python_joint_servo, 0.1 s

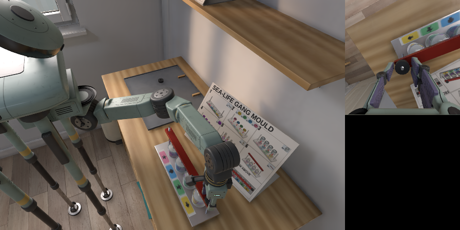R joints 25 106 80 65 79 105 110, 538 -527 144, 0 0 -100, 39 92 0, 43. Torso joints 616. Base. Camera 308 -754 853, 27 64 -72, 92 -40 -1
arm.servo_j([0.442, 1.850, 1.401, 1.134, 1.382, 1.835, 1.920])
arm.gripper.move(0.043)
torso.move(0.616)
base.move(0.000, 0.000, 0.000)

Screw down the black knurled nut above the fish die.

arm.servo_j([0.443, 1.850, 1.406, 1.135, 1.381, 1.830, 1.390])
torso.move(0.617)
